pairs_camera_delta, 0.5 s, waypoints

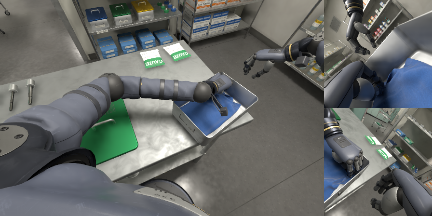R 389 -150 624, -10 52 85, -74 -61 29, 18, tips 15 30 124, 21 63 126, 4 64 125, -13 64 121, -27 66 109. L 278 -82 671, 27 14 95, -76 63 12, 0, tips 14 -41 124, 21 -51 125, 4 -50 125, -13 -49 121, -28 -51 109. Camera 539, 0 -55 -83

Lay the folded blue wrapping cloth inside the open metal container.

R: position x=+0 y=+0 z=+0 grip=+1 thumb thumb_x=+0 thumb_y=+0 thumb_z=+1 middle middle_x=+0 middle_y=+0 middle_z=+0 ring ring_x=+0 ring_y=+0 ring_z=+1 little little_x=+0 little_y=+0 little_z=+0 | L: position x=-1 y=-2 z=-5 rotation rx=+1.3 ry=+0.0 rz=-0.6 grip=+17 thumb thumb_x=+1 thumb_y=+10 thumb_z=+0 index index_x=+0 index_y=-12 index_z=+0 middle middle_x=+0 middle_y=-14 middle_z=+0 ring ring_x=+0 ring_y=-14 ring_z=+0 little little_x=+0 little_y=-14 little_z=+0
